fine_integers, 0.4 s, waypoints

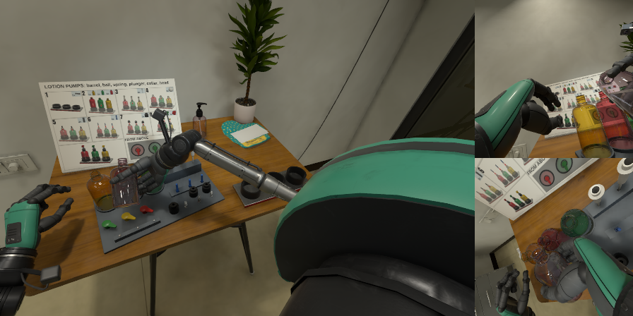R 572 -183 881, 30 91 -29, 47 -41 -78, 51, tips 14 10 124, 21 75 125, 4 77 125, -12 79 122, -28 75 109. L 634 -67 863, 55 -76 -35, -47 6 -88, 15, tips 15 -32 125, 24 -62 126, 6 -62 125, -10 -40 66, -22 -39 59. Base. Head -49 35. Camera 111 -67 1312, 46 -62 -63, -75 -66 9
57204,-18343,88124,-18978,-2746,-6385,5125,1436,953,12403,2067,7455,12515,405,7699,12523,-1249,7856,12182,-2786,7513,10937,63402,-6700,86335,-11500,21706,-16922,1489,1472,-3208,12476,2387,-6191,12553,610,-6204,12543,-989,-4032,6574,-2152,-3904,5933,0,0,0,-8563,6108

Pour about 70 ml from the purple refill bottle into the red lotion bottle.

57208,-18243,88293,-19040,-2685,-6288,3633,1521,4043,11904,2015,5786,12210,406,6663,12299,-1249,7488,12130,-2728,7317,10931,63352,-6692,86379,-11487,21705,-16928,1474,1484,-3218,12477,2398,-6203,12581,608,-6224,12551,-991,-4037,6581,-2128,-3904,5941,0,0,0,-8563,6108
